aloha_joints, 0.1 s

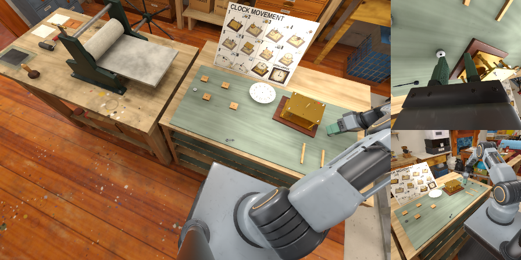R joints 32 58 70 18 66 -72, 534 -238 62, -4 35 -93, -49 81 33, 34. Torso joints 522. Base. Camera -3 191 729, 40 17 -90, 39 -92 0
[0.564, 1.019, 1.229, 0.308, 1.146, -1.249, 0.36, 0.522, 0.000, 0.000, 0.000]

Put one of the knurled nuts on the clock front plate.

[0.510, 0.957, 1.324, 0.090, 0.944, -1.375, 0.36, 0.522, 0.000, 0.000, 0.000]
